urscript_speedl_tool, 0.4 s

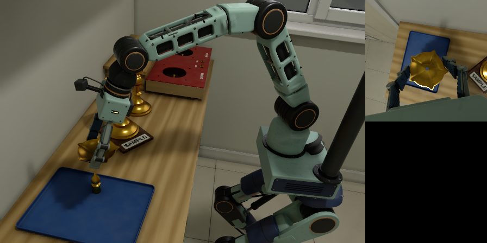R -188 548 638, -34 93 -11, -30 0 95, 99. Base. Camera 739, 5 57 82, 100 -9 0

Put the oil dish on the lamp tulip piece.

speedl(in_tool([-0.121, 0.098, -0.100, -0.12, 0.00, 0.35]), a=5)
rq_move(88)
set_base([0.000, 0.000, 0.000])
